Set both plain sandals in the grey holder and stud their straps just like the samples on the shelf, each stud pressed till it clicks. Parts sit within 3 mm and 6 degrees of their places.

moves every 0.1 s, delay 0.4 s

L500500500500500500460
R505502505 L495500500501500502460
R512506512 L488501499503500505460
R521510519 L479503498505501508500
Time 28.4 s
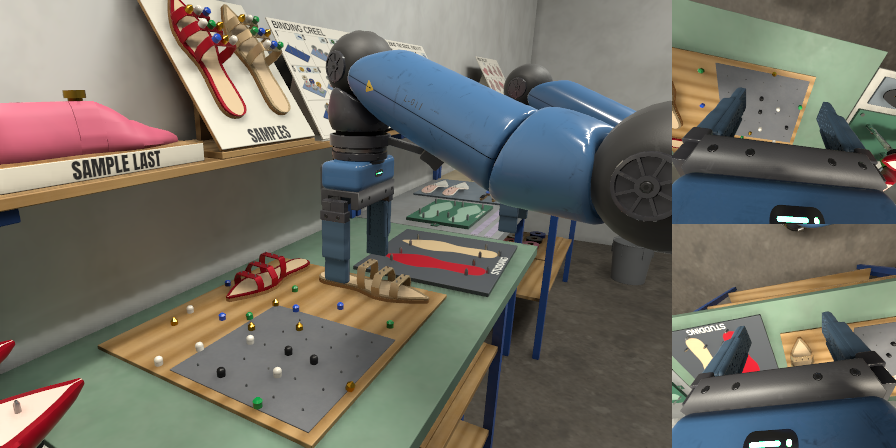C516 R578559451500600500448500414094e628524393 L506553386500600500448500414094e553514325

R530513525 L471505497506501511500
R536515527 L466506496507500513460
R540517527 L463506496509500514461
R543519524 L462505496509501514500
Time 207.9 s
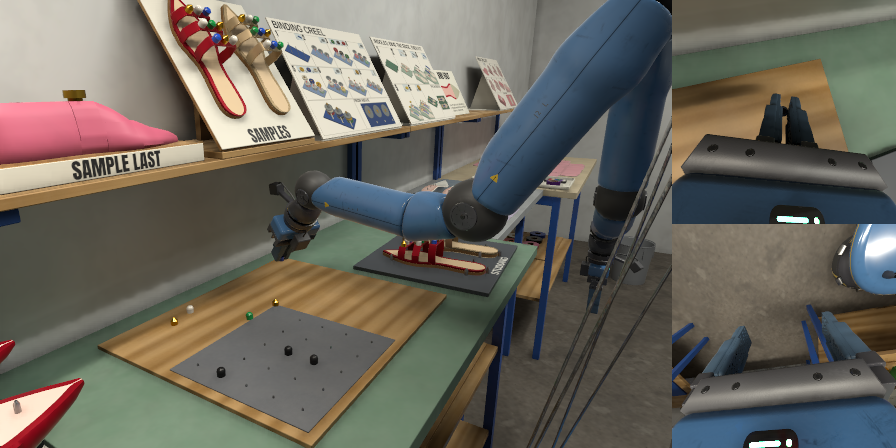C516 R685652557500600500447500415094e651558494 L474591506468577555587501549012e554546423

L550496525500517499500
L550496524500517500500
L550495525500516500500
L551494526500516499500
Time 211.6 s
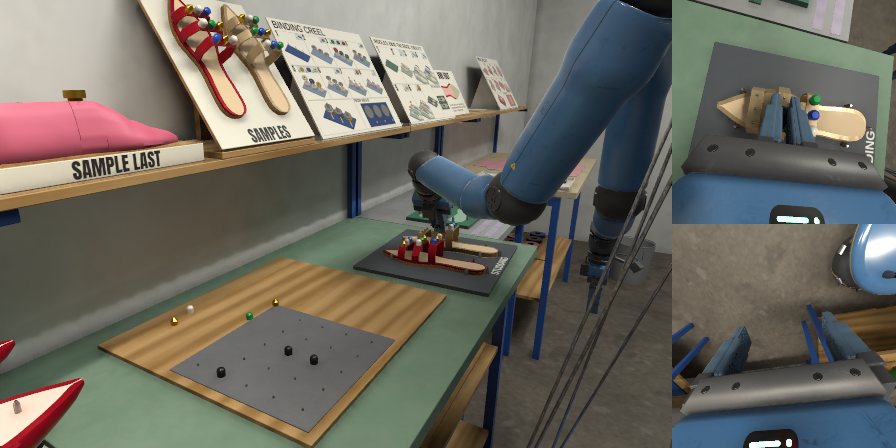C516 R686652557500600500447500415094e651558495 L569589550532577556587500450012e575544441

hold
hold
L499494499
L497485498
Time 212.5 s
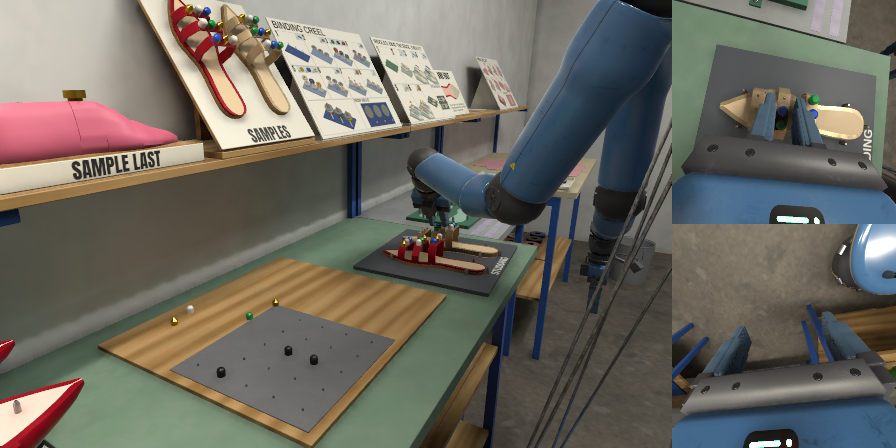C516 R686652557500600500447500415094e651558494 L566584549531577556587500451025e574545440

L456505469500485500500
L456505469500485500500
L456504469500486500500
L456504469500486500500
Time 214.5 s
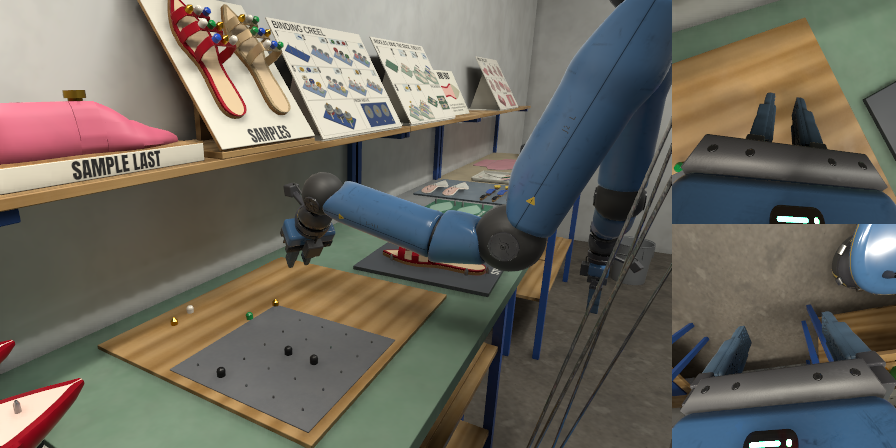C516 R686652557500600500447500415094e651558494 L473590483471577557589500546025e559552411

L457502467500485500500
L457502468500486500500
L456503468499486500500
L458503469499486501500
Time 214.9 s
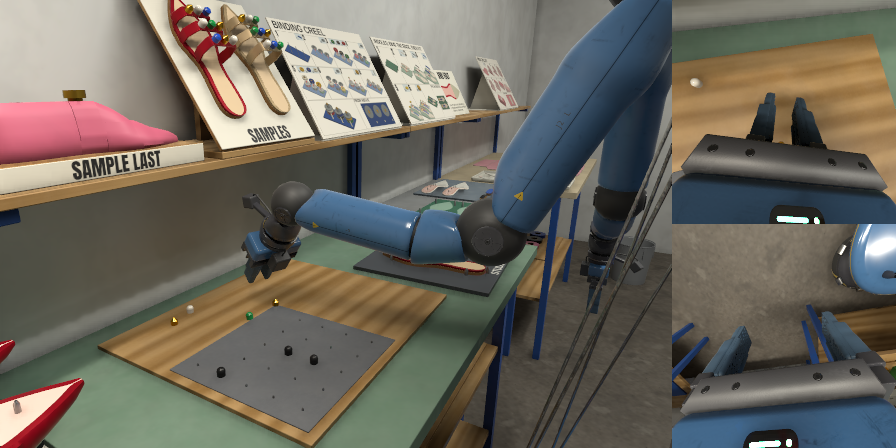C516 R686652557500600500447500415094e651558494 L453592468459577549577500564025e551548410

L463502471500487501500
L471503477500490500500
L481505484499494500500
L491505492
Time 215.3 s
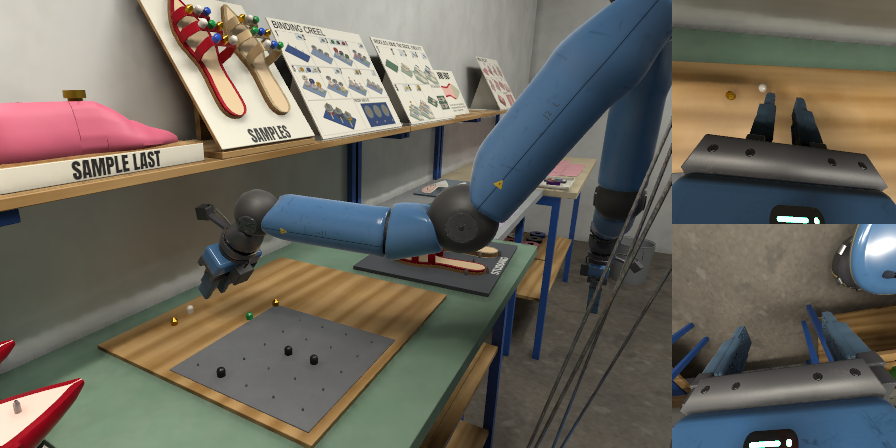C516 R686652557500600500447500415094e651558494 L432594452448577538559500581025e539542409

L497503497500499500500
hold
hold
hold
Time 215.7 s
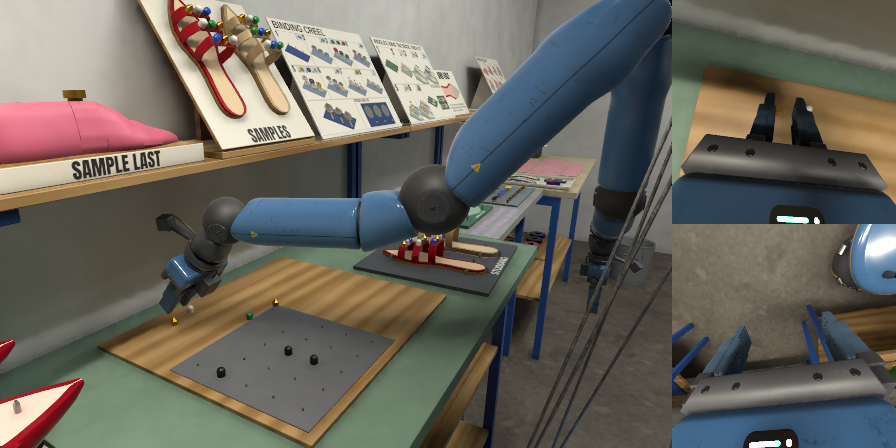C516 R685652557500600500447500415094e651558494 L423596444445577532551500586025e532536408

L501505500
L501510500
L501512500
L501510500
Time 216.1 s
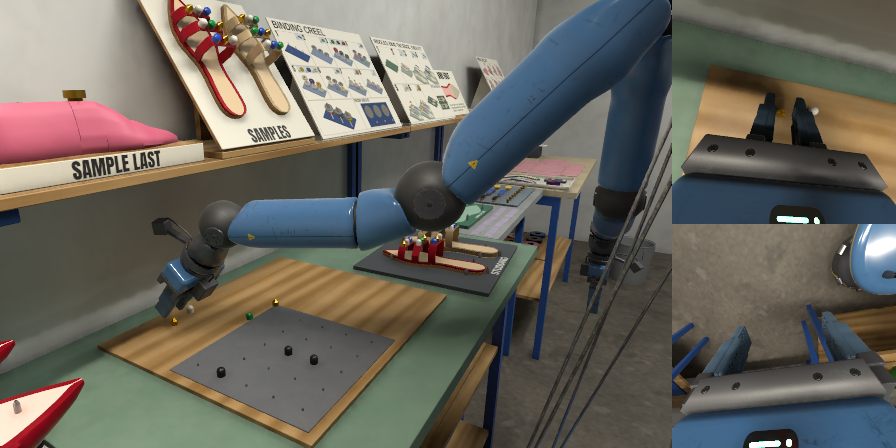C516 R686652557500600500447500415094e651558494 L422597444445577532550500586025e532536408

L501506500
hold
hold
hold
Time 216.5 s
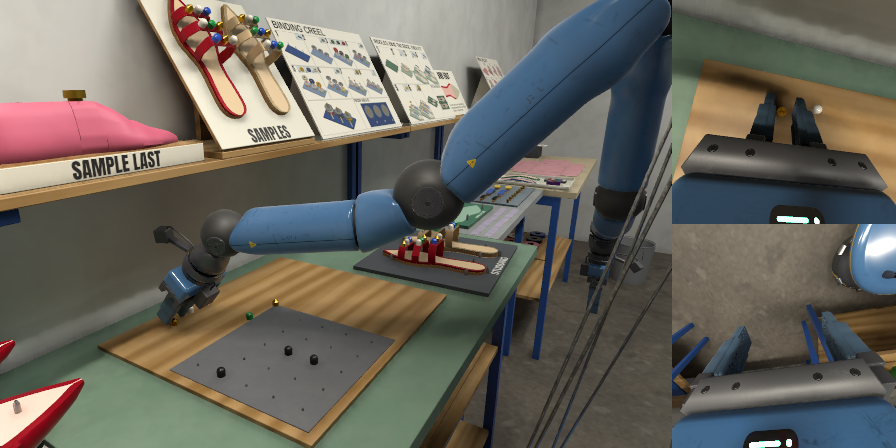C516 R685652557500600500447500415094e651558494 L423601444445577532550500586025e531536408

L500500500500500500475
hold
hold
hold
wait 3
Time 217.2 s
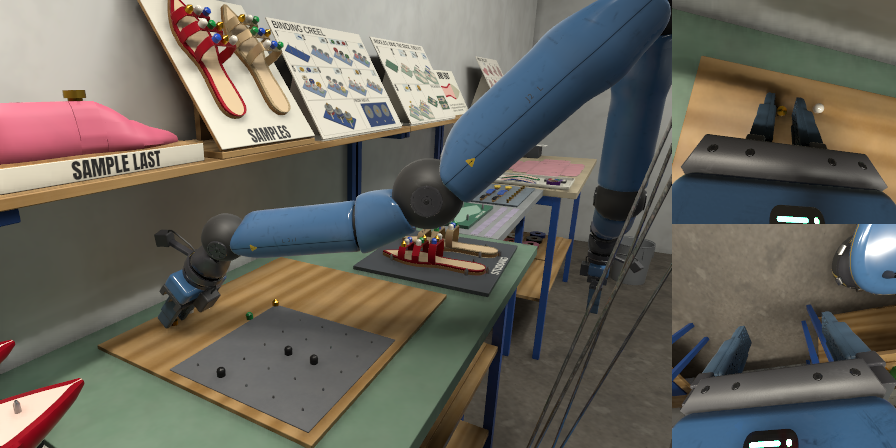C516 R685652557500600500447500415094e651558494 L423602444445577532550500586025e531535408

hold
L502494501
L506485503
L516483511500502500500
L529489522500505500500
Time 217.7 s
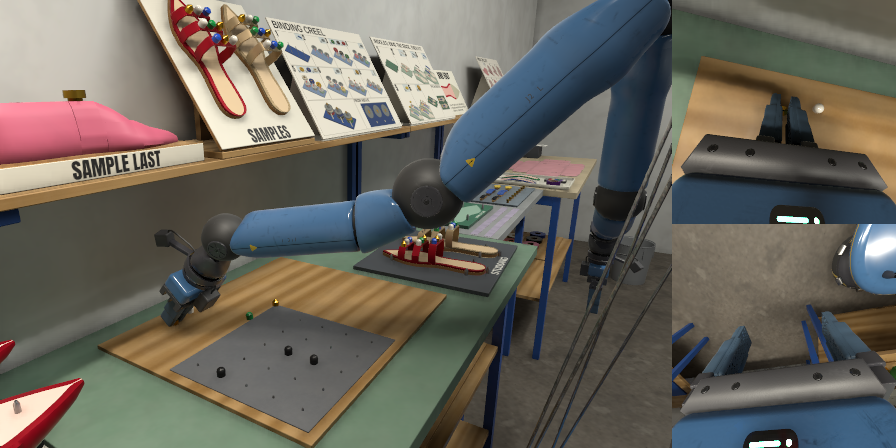C516 R686652557500600500447500415094e651558494 L423601444445577532550500586011e531535408

L538494530500509500500
L541495533500513500500
L543496535500514500500
L544496535501515500500
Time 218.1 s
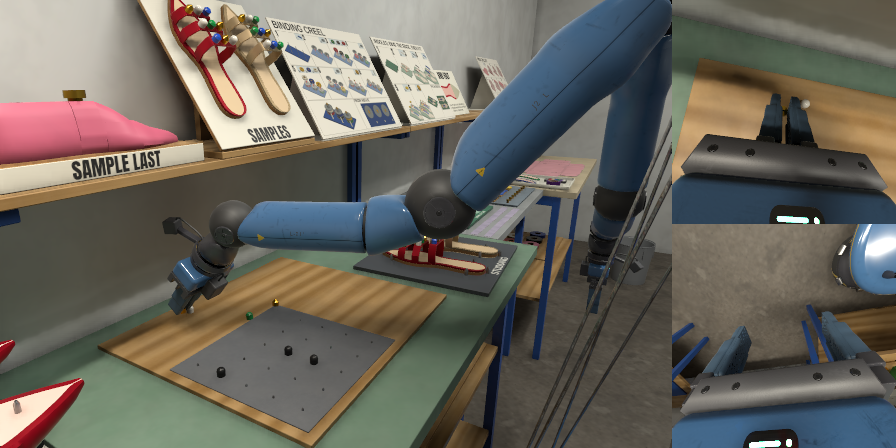C516 R686652557500600500447500415094e651558494 L432596451446577535555500584011e538541409

L544496535501515500500
L544495535500515500500
L544495535500515500500
L545495536500515500500
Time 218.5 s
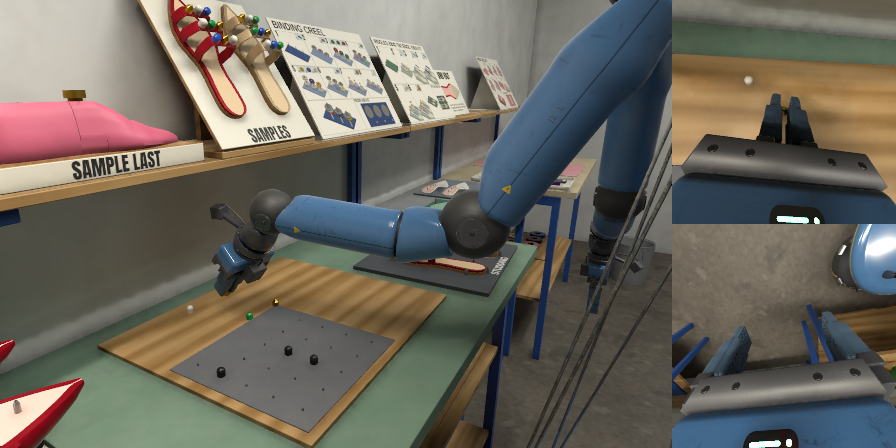C516 R686652557500600500447500415094e651558494 L449594464453577544569501572011e551548410

L545495536501515499500
L544496534501514499500
L544496533500514500500
L545495533500515500500
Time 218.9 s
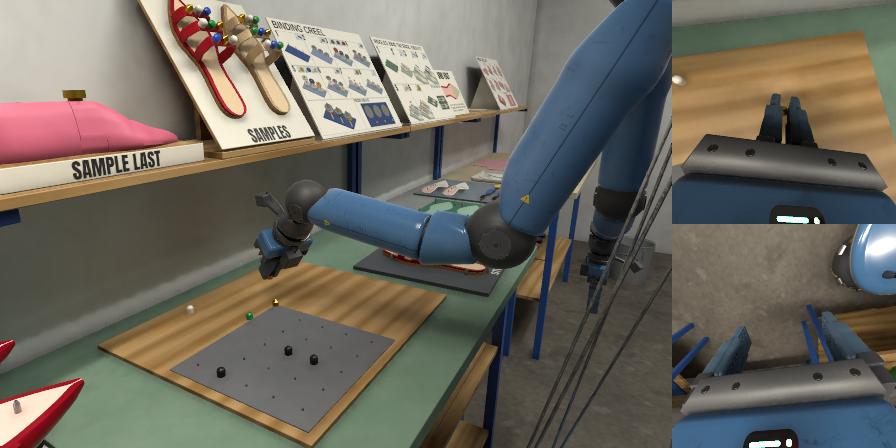C516 R686652557500600500447500415094e651558494 L471591482465577554585501553011e560552411

L546494533500515500500
L546495533500515499500
L545495533501515499500
L544494534501515500500
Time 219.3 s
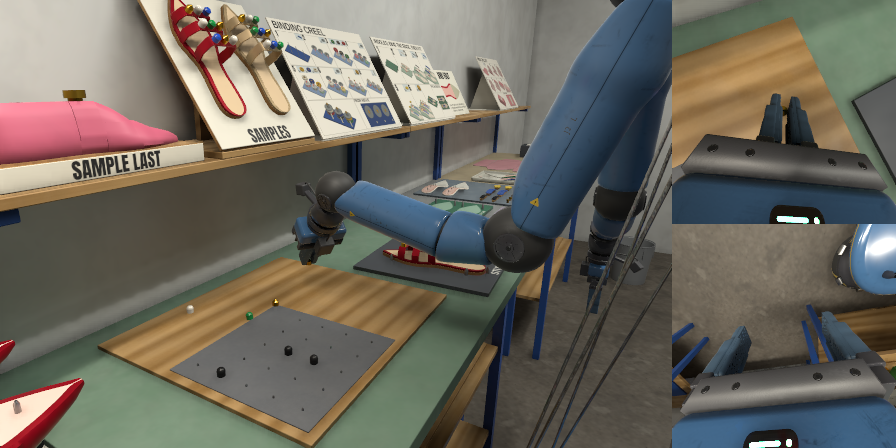C516 R686652557500600500447500415094e651558494 L488590494476577559593501536011e566553412

L545494534500514500500
L544495534500514499500
L545496533500515499500
L546495532500515500500
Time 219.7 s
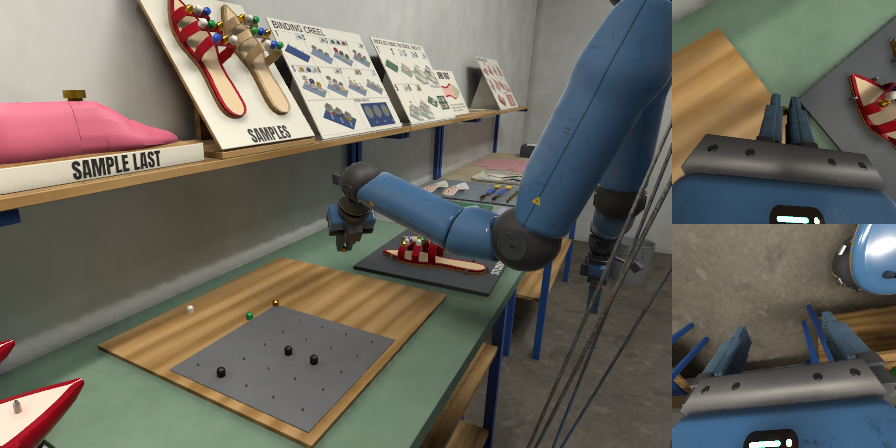C516 R686652557500600500447500415094e651558494 L510587511492577564599501512011e569554415

L546495531500514500500
L544496530501514500500
L544496531501515499500
L545496532500515499500
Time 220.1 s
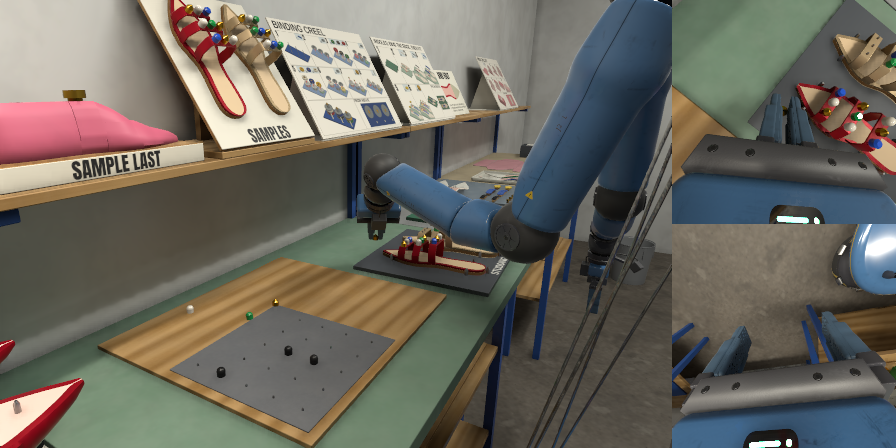C516 R686652557500600500447500415094e651558494 L531585525506577563599501490011e571552422

L544495532500514500500
L544494532500514500500
L542494531500513500500
L538496528500511500500
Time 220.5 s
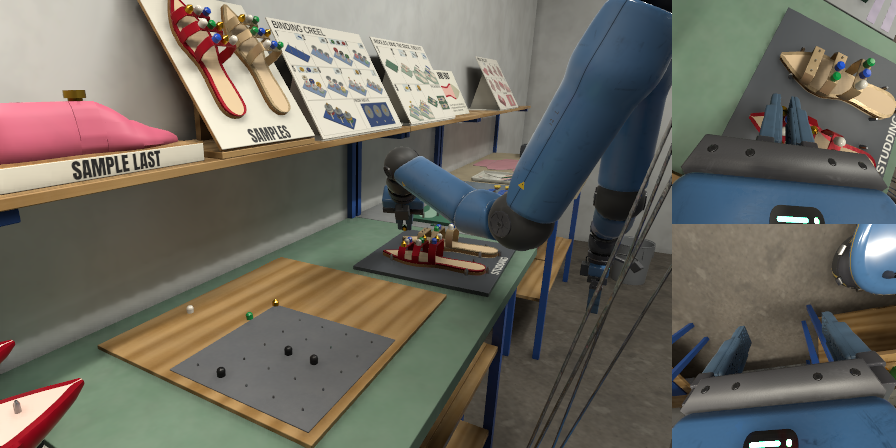C516 R686652557500600500447500415094e651558494 L548584537519577561596500471011e572549430

L529502521500508500500
L517509512
L507511505
L502506501
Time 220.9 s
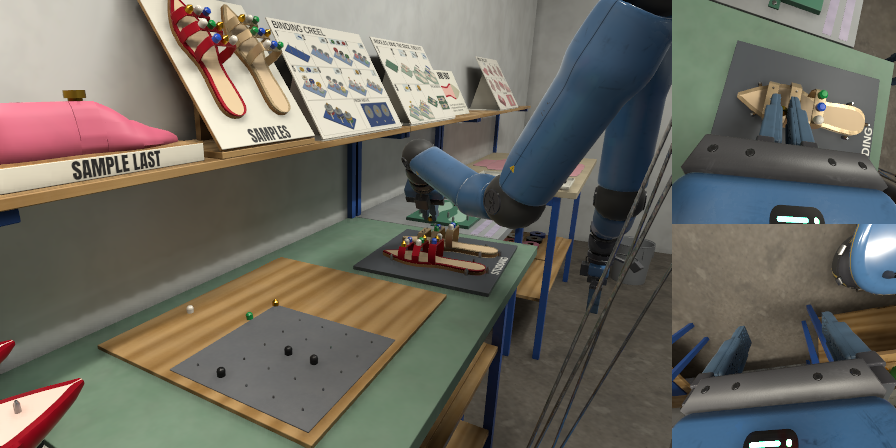C516 R686652557500600500447500415094e651558494 L566582551530577556588500453011e574543442

hold
hold
hold
hold
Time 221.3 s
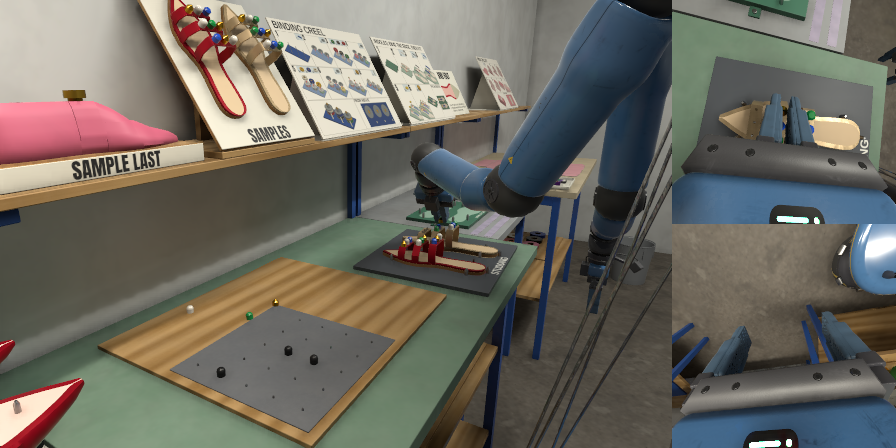C516 R685652557500600500447500415094e651558494 L571586554532577555587500450011e575542445

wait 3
L500503499
L501506499
L501508499
L500507500
L500506500
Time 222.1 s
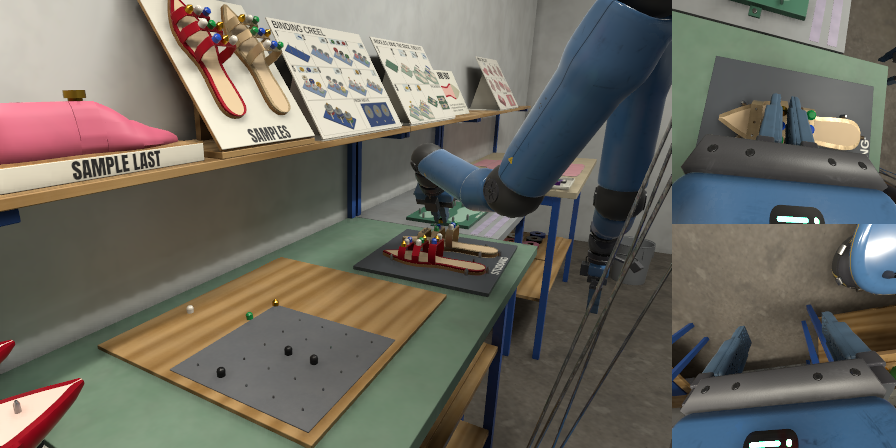C516 R686652557500600500447500415094e651558494 L571586554532577555587500450011e575542445

L500505500
L500504499500500500500
hold
L500503500
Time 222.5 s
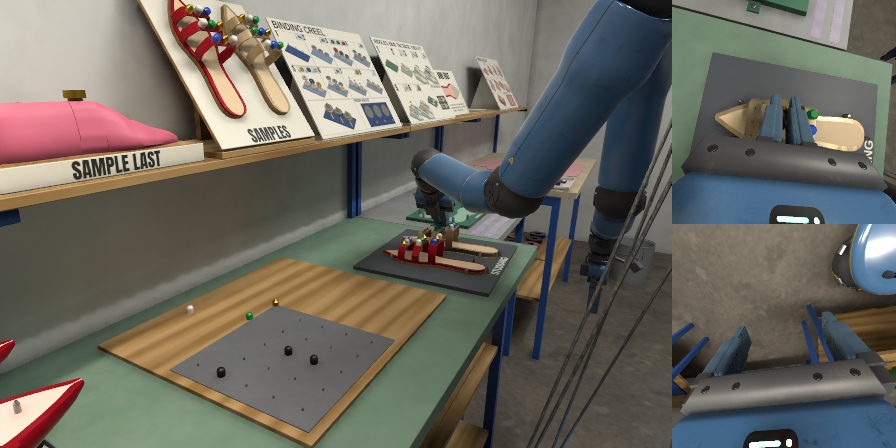C516 R686652557500600500447500415094e651558494 L571589554532577556587500450011e575542445

L500501500
hold
hold
L500501500500500500514
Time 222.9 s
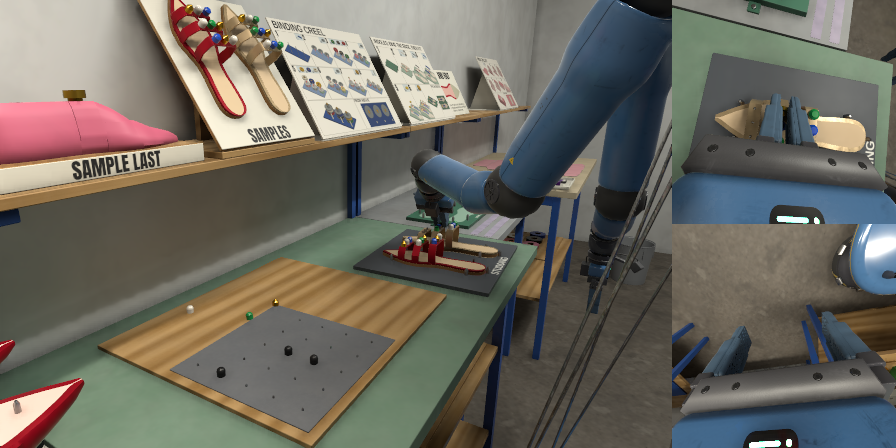C516 R686652557500600500447500415094e651558495 L571589554532576556587500450011e575542445

hold
hold
hold
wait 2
L499493498
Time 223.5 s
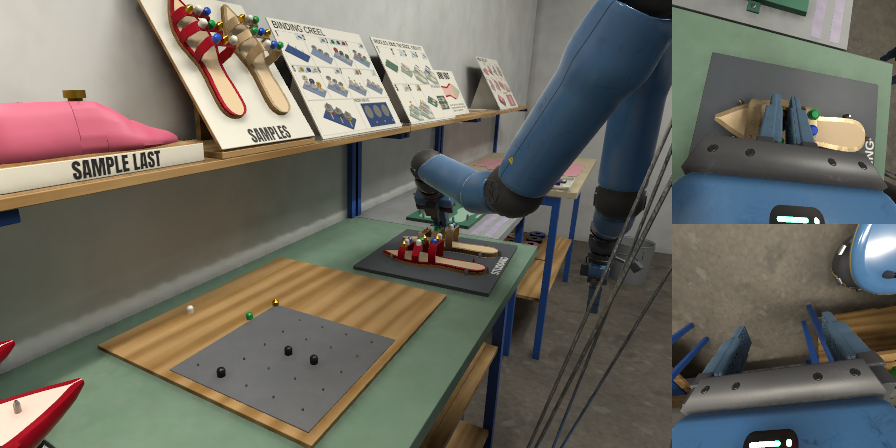C516 R686652557500600500447500415094e651558494 L571589554532577556587500450017e575542445

L496483495
L487481488500499500500
L474489477499498501500
L464497468498496501500
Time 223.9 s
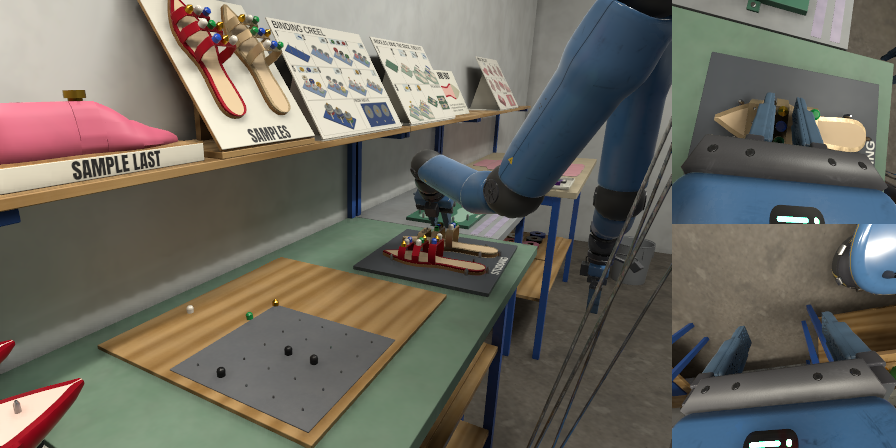C516 R686652557500600500447500415094e651558494 L571588554532577556587500450025e575542445

L460502464497493501500
L458504463496492502500
L457505464496492502500
L457505465496491502500
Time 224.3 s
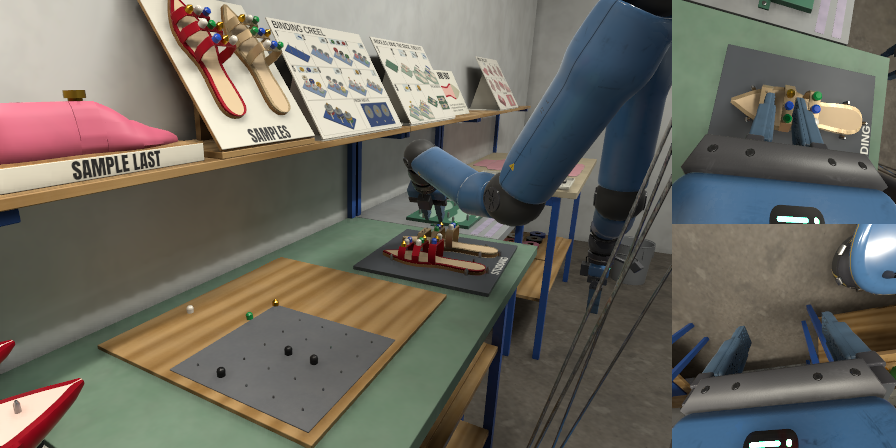C516 R686652557500600500447500415094e651558494 L559583543528578556589500454025e573546438

L457506465495491501500
L458506464495491501500
L457505464496491502500
L458505463496491501500
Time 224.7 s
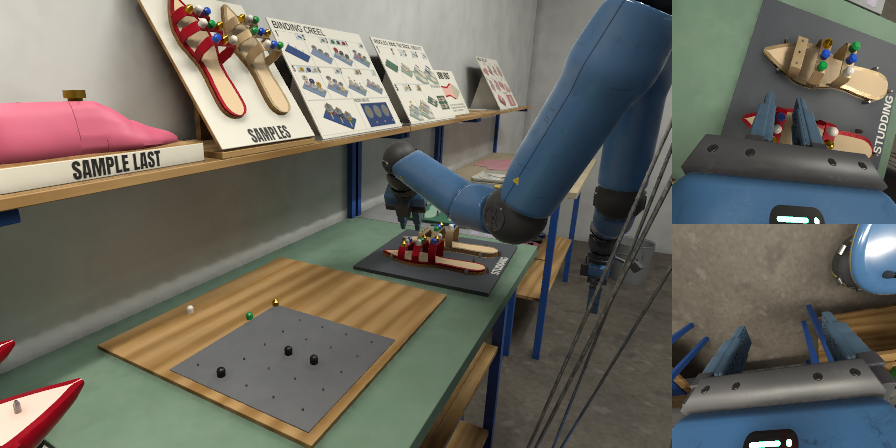C516 R686652557500600500447500415094e651558494 L542585529520581555594501465025e570550429

L459506462495491501500
L459507462495491501500
L459507463495492501500
L458506464495492501500
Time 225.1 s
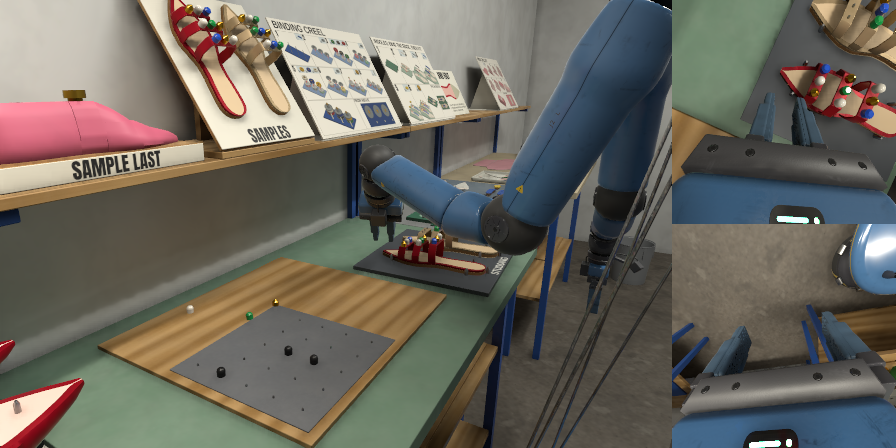C516 R686652557500600500447500415094e651558495 L523587513512585551598500478025e567551422

L458505464495491501500
L459505463495491501500
L459505463496491500500
L459506463496491500500
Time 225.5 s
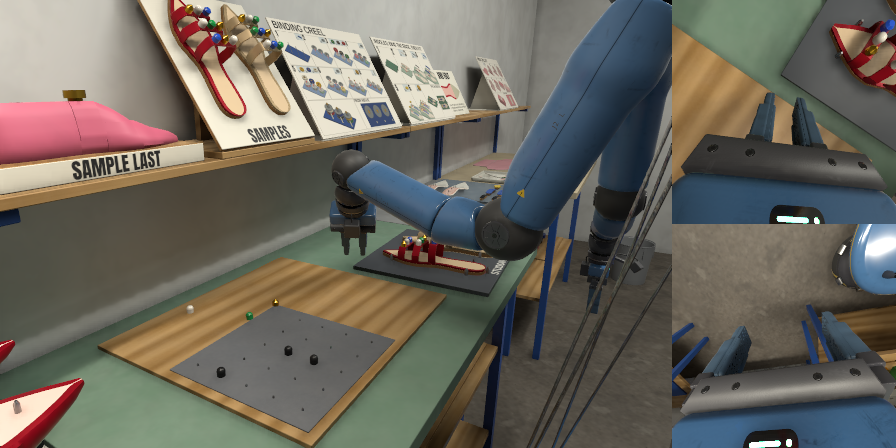C516 R686652557500600500447500415094e651558494 L503590495503589545600500492025e562551418

L458506462495491500500
L461506464495492500500
L464505466496492500500
L471506473497494500500
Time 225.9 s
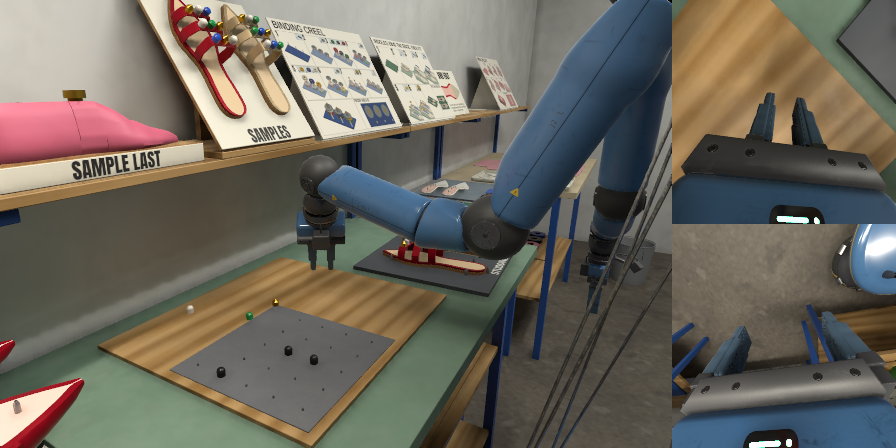C516 R686652557500600500447500415094e651558494 L487592480498591541600500504025e556549415

L480507482498496500500
L490506490
L496503496499499501500
L499500499499500501500
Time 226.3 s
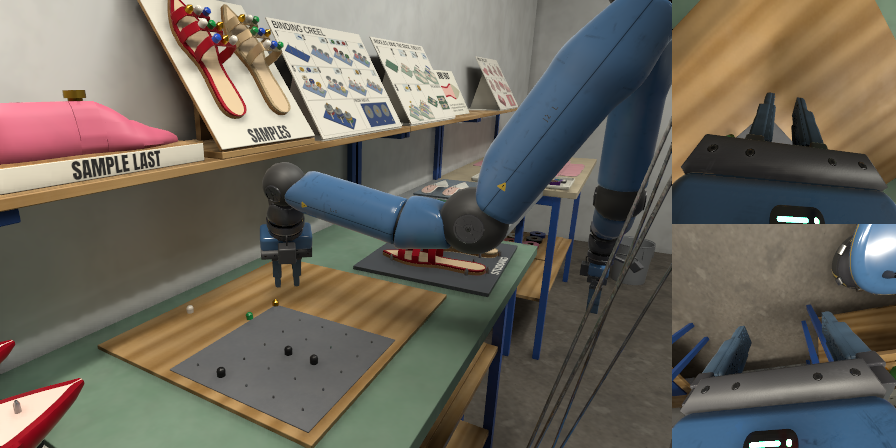C516 R685652557500600500447500415094e651558494 L470596465495594535599500516025e547546413

hold
L501500501
hold
hold
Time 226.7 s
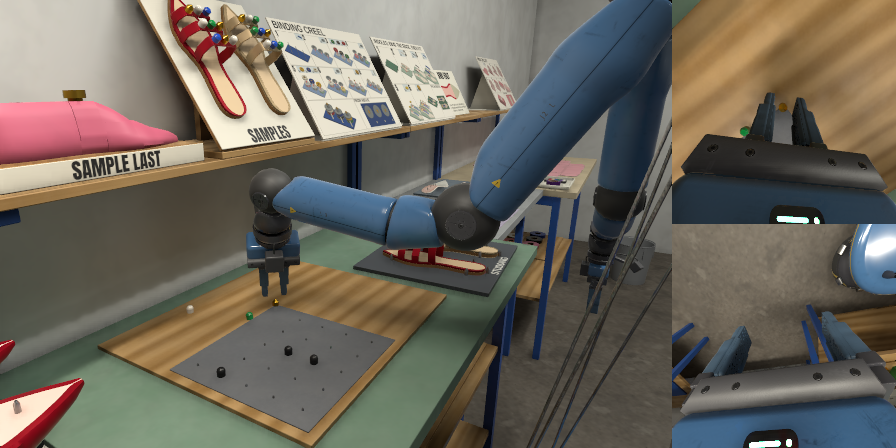C516 R686652557500600500447500415094e651558494 L468597463494594533598500517025e546545413

hold
L501500501
hold
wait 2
L500505499
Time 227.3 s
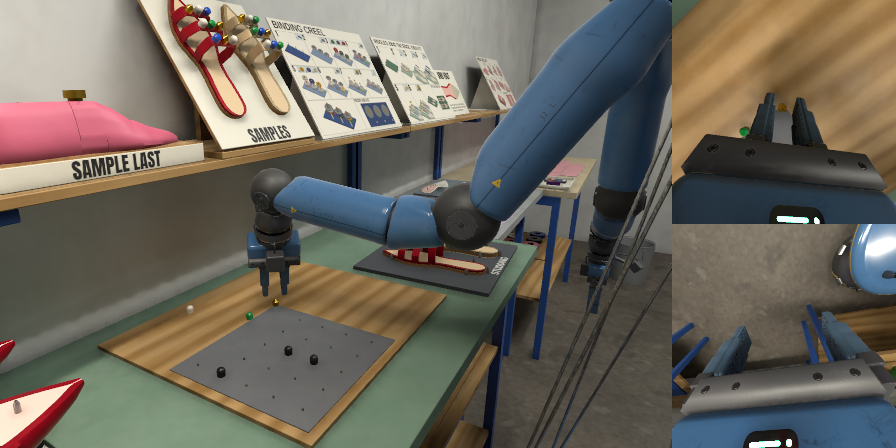C516 R686652557500600500447500415094e651558494 L468597463494594533599501517025e546545413

L500510498
L500512498
L499510500
L500505500
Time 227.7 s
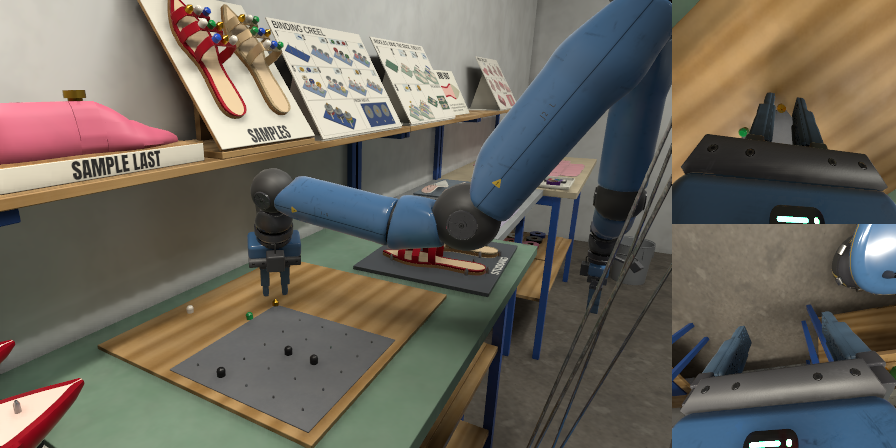C516 R686652557500600500447500415094e651558494 L468598463494594533599501517025e546545413

hold
hold
L500500500
L500500500500500500475
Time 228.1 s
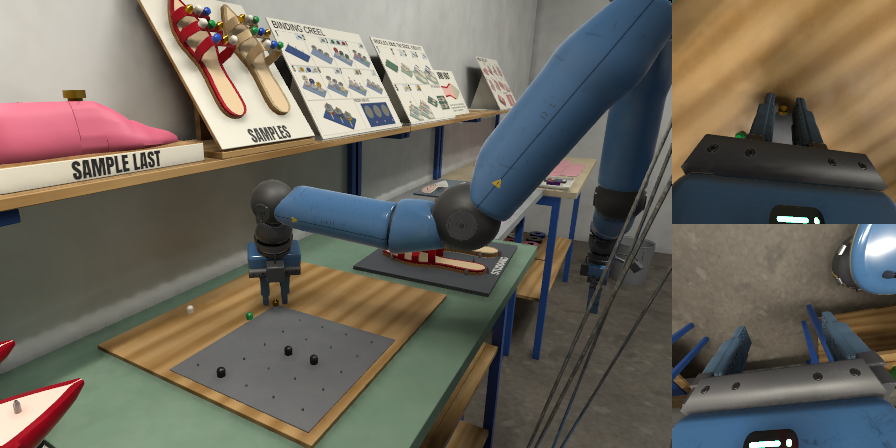C516 R685652557500600500447500415094e651558494 L468602463494594533599500517025e546545413

hold
hold
hold
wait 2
L500498500
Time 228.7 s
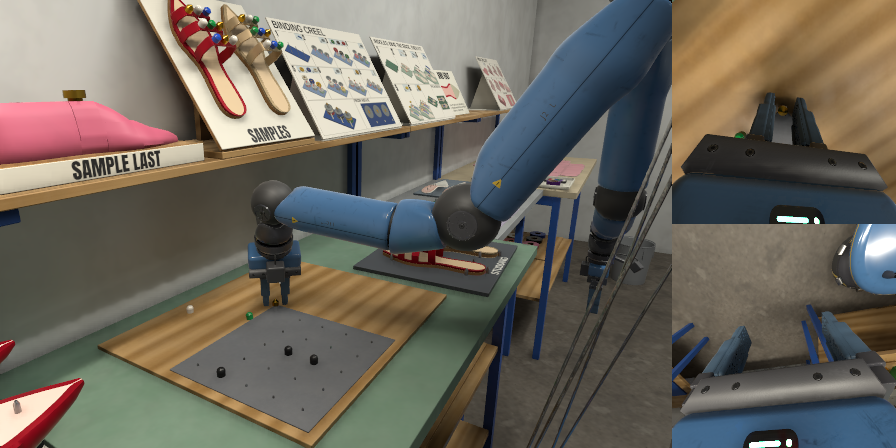C516 R686652557500600500447500415094e651558494 L468602463494594533599500517012e546545413

L503490503
L508482507
L519485517500502500500
L529490527500504500500
L535493533500507500500
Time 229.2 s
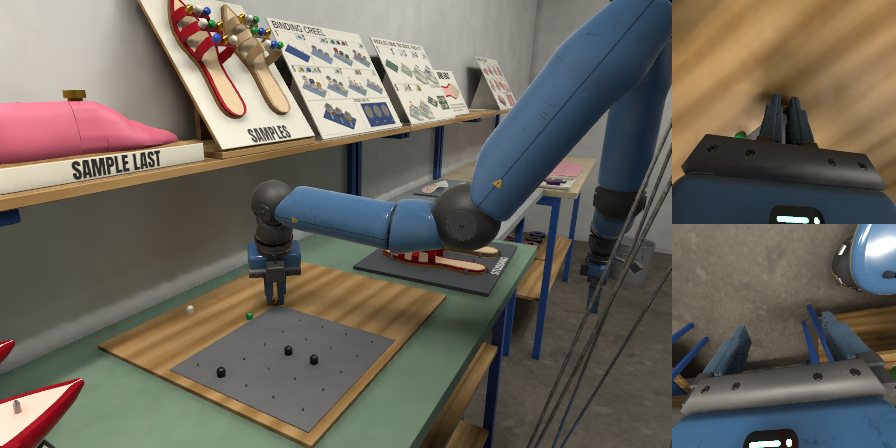C516 R685652557500600500447500415094e651558494 L469600464494594533599501517011e546545413

L537493535500509499500
L538494536500509499500
L537494536500509500500
L536494536501509500500
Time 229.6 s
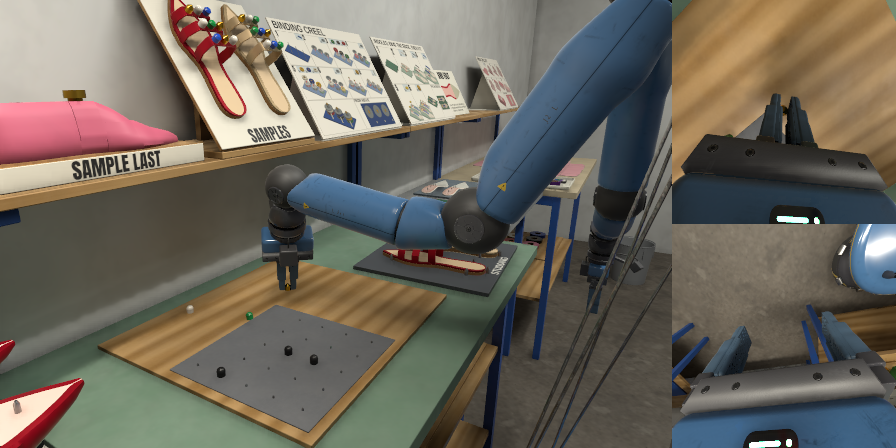C516 R686652557500600500447500415094e651558494 L478595472495594533599501513011e552548416

L536494535501509499500
L537495535500509499500
L536494536500509500500
L536494536500509500500
